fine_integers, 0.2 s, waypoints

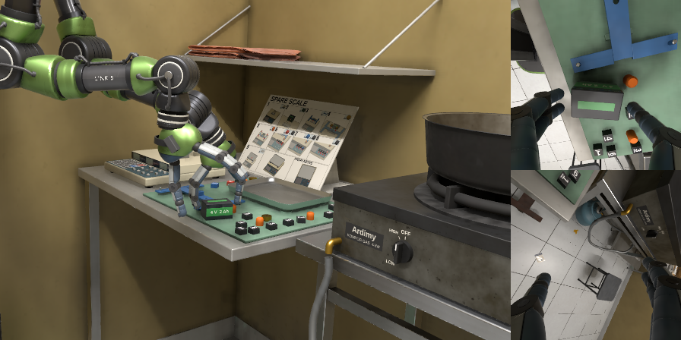R 336 -399 147, 48 -34 -81, 66 -47 58, 126, tips 0 -75 146, 12 74 147, -12 74 147. L 446 -147 52, 0 0 -100, 100 -5 0, 90, tips 0 54 145, 12 -53 146, -12 -53 146. Base. Camera -22 -1377 423, 41 89 -21, 91 -41 5
33583,-39918,14716,22755,11783,3824,12610,0,-7493,14555,1151,7373,14670,-1152,7372,14670,44560,-14680,5228,-22715,-21702,16,8976,0,5405,14534,1152,-5282,14636,-1151,-5280,14636,0,0,0

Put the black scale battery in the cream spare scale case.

33593,-39917,14721,22739,11781,3818,12610,0,-7483,14560,1152,7360,14675,-1151,7360,14675,44589,-14643,5255,-22720,-21704,18,7041,0,4205,14534,1152,-3982,14636,-1151,-3980,14636,-1,-11,-3
